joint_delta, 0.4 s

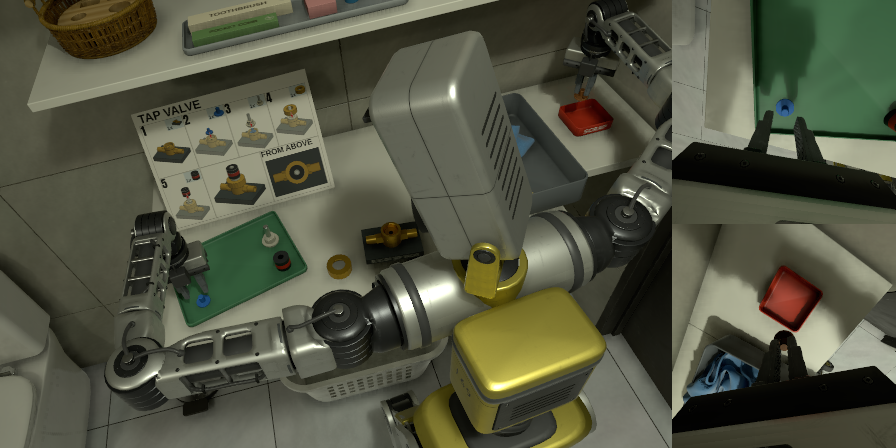R joints 100 63 -90 61 -95 92 -131, 511 -526 138, 13 -9 -99, -78 -63 -4, 11. L joints 91 86 -92 97 90 -89 11, 380 479 58, 0 0 -100, 0 -100 0, 30. Torso joints 388. Base. Camera -316 257 931, 64 -10 -76, -31 -94 -14

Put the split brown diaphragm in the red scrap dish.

R434479499403503420451496 B500500500
